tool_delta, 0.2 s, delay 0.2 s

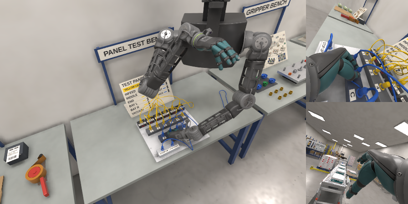R 243 372 586, 46 65 -61, 12 -72 -68, 96, tips 15 -12 123, 21 106 124, 4 106 125, -13 107 122. L 36 1043 814, -25 56 79, 90 -17 41, 0, tips 12 -37 124, 17 -59 126, 7 -45 63, -10 -43 56. Base. Camera 1109, -6 68 73, 100 9 0

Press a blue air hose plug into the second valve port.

R501500500500500500500 L495502504496499493500t508465482i505535481m500500500r500500500 B500500500
